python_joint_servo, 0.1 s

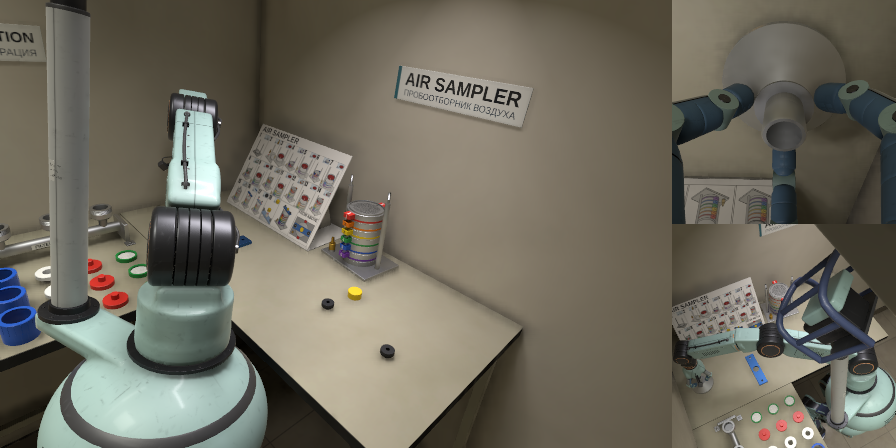R joints -46 59 41 -8 73 3, 458 494 61, 0 0 -100, 72 70 0, 46, tips 0 -31 146, 27 16 147, -27 15 147. Torso joints 202. Base. Camera -434 -408 586, 82 36 -43, 44 -89 10
arm.servo_j([-0.800, 1.037, 0.708, -0.132, 1.271, 0.059])
arm.gripper.move(0.046)
arm.move_thumb(0.000, -0.031, 0.146)
arm.move_index(0.027, 0.016, 0.147)
arm.move_middle(-0.027, 0.015, 0.147)
torso.move(0.202)
base.move(0.000, 0.000, 0.000)

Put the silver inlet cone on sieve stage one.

arm.gripper.move(0.032)
arm.move_thumb(0.000, -0.020, 0.146)
arm.move_index(0.016, 0.010, 0.147)
arm.move_middle(-0.017, 0.009, 0.147)
